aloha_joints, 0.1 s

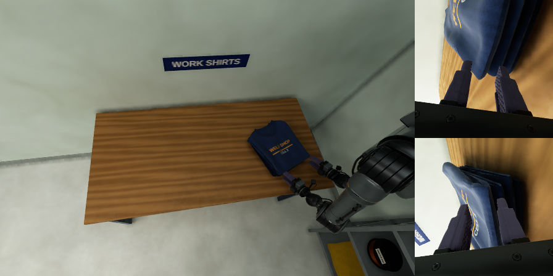R joints -36 2 -37 64 44 29 -70, 154 -113 97, 89 0 -45, -45 0 -89, 37. L joints -19 9 -77 50 73 4 138, 159 113 92, 89 -1 -45, -45 0 -89, 35. Torso joints 742. Base. Camera 173 792 1271, 35 -28 -89, -50 -86 8
[-0.328, 0.157, -1.336, 0.872, 1.275, 0.062, 2.402, 0.37, -0.624, 0.036, -0.654, 1.110, 0.768, 0.503, -1.213, 0.40, 0.742, 0.000, 0.000, 0.000]

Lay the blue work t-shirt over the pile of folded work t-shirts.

[-0.377, 0.206, -1.300, 1.006, 1.248, 0.059, 2.313, 0.41, -0.677, 0.079, -0.681, 1.227, 0.765, 0.419, -1.244, 0.45, 0.742, 0.000, 0.000, 0.000]
